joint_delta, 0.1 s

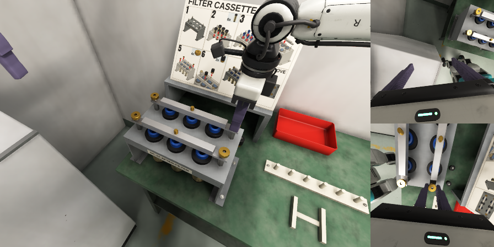R joints 111 30 -109 98 -73 80 -3, 462 -121 239, 0 1 -100, 91 -40 0, 25. L joints -18 125 35 94 125 -99 23, 400 390 427, 0 0 -100, 0 -100 0, 128. Torso joints 407. Base. Head 3 49. Camera 148 5 593, 65 4 -76, 5 -100 0

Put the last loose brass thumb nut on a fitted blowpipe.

R500503500503499500501514 L500500500501500500501500 B500500500 E501500
